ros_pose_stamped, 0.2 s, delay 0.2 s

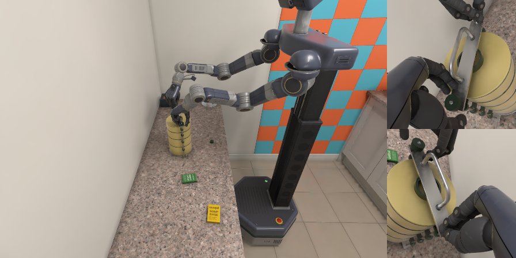R 637 -63 257, -1 1 -100, 47 88 0, 0, tips 15 44 123, 24 46 124, 6 45 124, -10 42 59, -21 41 53. L 584 98 255, -1 -1 -100, -85 52 0, 40, tips 15 -19 124, 24 -74 125, 6 -74 125, -10 -40 66, -21 -39 60. Base. Camera 474 1012 872, 4 -81 -58, -100 -3 -3
right_pose: {position: {x: 0.6369, y: -0.0633, z: 0.2568}, orientation: {x: -0.243, y: -0.970, z: -0.002, w: 0.003}}
right_gripper: {position: 0.0000}
right_thumb: {thumb_x: 0.0149, thumb_y: 0.0443, thumb_z: 0.1231}
right_index: {index_x: 0.0238, index_y: 0.0459, index_z: 0.1243}
right_middle: {middle_x: 0.0057, middle_y: 0.0452, middle_z: 0.1245}
right_ring: {ring_x: -0.0102, ring_y: 0.0418, ring_z: 0.0586}
right_little: {little_x: -0.0214, little_y: 0.0408, little_z: 0.0530}
left_pose: {position: {x: 0.5839, y: 0.0985, z: 0.2554}, orientation: {x: 0.490, y: -0.872, z: 0.001, w: 0.005}}
left_gripper: {position: 0.0400}
left_thumb: {thumb_x: 0.0150, thumb_y: -0.0192, thumb_z: 0.1241}
left_index: {index_x: 0.0235, index_y: -0.0743, index_z: 0.1250}
left_middle: {middle_x: 0.0061, middle_y: -0.0740, middle_z: 0.1254}
left_ring: {ring_x: -0.0101, ring_y: -0.0399, ring_z: 0.0662}
left_little: {little_x: -0.0214, little_y: -0.0387, little_z: 0.0597}
base: {forward: 0.0000, left: 0.0000, turn_left: 0.000}

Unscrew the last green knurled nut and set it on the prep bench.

right_pose: {position: {x: 0.6366, y: -0.0636, z: 0.2568}, orientation: {x: -0.243, y: -0.970, z: -0.002, w: 0.003}}
right_thumb: {thumb_x: 0.0148, thumb_y: 0.0418, thumb_z: 0.1238}
right_index: {index_x: 0.0242, index_y: 0.0499, index_z: 0.1252}
right_middle: {middle_x: 0.0068, middle_y: 0.0503, middle_z: 0.1250}
right_ring: {ring_x: -0.0103, ring_y: 0.0409, ring_z: 0.0628}
right_little: {little_x: -0.0206, little_y: 0.0398, little_z: 0.0565}
left_pose: {position: {x: 0.5837, y: 0.0982, z: 0.2556}, orientation: {x: 0.490, y: -0.871, z: 0.001, w: 0.005}}
left_gripper: {position: 0.0312}
left_thumb: {thumb_x: 0.0150, thumb_y: -0.0232, thumb_z: 0.1241}
left_index: {index_x: 0.0235, index_y: -0.0703, index_z: 0.1250}
left_middle: {middle_x: 0.0061, middle_y: -0.0690, middle_z: 0.1254}
left_ring: {ring_x: -0.0101, ring_y: -0.0399, ring_z: 0.0664}
left_little: {little_x: -0.0212, little_y: -0.0387, little_z: 0.0597}
